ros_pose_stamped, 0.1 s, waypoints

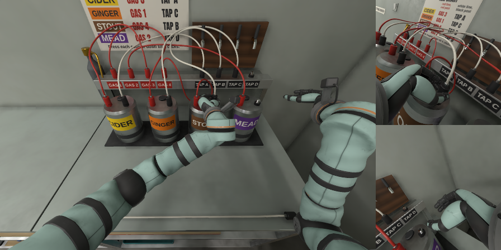R 571 -332 300, 85 38 -38, 41 -91 0, 31, tips 13 17 105, 17 61 105, 3 61 105. L 661 -104 228, 82 -50 -28, -53 -84 -6, 17, tips 13 -22 104, 19 -52 106, 4 -51 105. Base. Head 0 32. Camera 197 -6 537, 72 0 -70, 0 -100 0
right_pose: {position: {x: 0.5706, y: -0.3323, z: 0.2999}, orientation: {x: -0.812, y: -0.172, z: -0.546, w: 0.118}}
right_gripper: {position: 0.0314}
right_thumb: {thumb_x: 0.0126, thumb_y: 0.0173, thumb_z: 0.1046}
right_index: {index_x: 0.0175, index_y: 0.0612, index_z: 0.1053}
right_middle: {middle_x: 0.0034, middle_y: 0.0614, middle_z: 0.1053}
left_pose: {position: {x: 0.6613, y: -0.1043, z: 0.2281}, orientation: {x: 0.764, y: -0.241, z: 0.581, w: 0.142}}
left_gripper: {position: 0.0167}
left_thumb: {thumb_x: 0.0135, thumb_y: -0.0222, thumb_z: 0.1042}
left_index: {index_x: 0.0186, index_y: -0.0517, index_z: 0.1062}
left_middle: {middle_x: 0.0036, middle_y: -0.0511, middle_z: 0.1046}
base: {forward: 0.0000, left: 0.0000, turn_left: 0.000}
head: {pan: -0.001, tilt: 0.557}

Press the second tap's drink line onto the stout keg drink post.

right_pose: {position: {x: 0.5703, y: -0.3317, z: 0.3002}, orientation: {x: -0.812, y: -0.170, z: -0.546, w: 0.116}}
right_gripper: {position: 0.0311}
right_thumb: {thumb_x: 0.0125, thumb_y: 0.0175, thumb_z: 0.1046}
right_middle: {middle_x: 0.0029, middle_y: 0.0615, middle_z: 0.1051}
left_pose: {position: {x: 0.6608, y: -0.1042, z: 0.2267}, orientation: {x: 0.764, y: -0.241, z: 0.581, w: 0.142}}
left_gripper: {position: 0.0006}
left_thumb: {thumb_x: 0.0160, thumb_y: -0.0557, thumb_z: 0.0887}
left_index: {index_x: 0.0165, index_y: -0.0287, index_z: 0.0957}
left_middle: {middle_x: 0.0036, middle_y: -0.0422, middle_z: 0.1006}
base: {forward: 0.0005, left: -0.0009, turn_left: 0.000}
head: {pan: -0.002, tilt: 0.558}
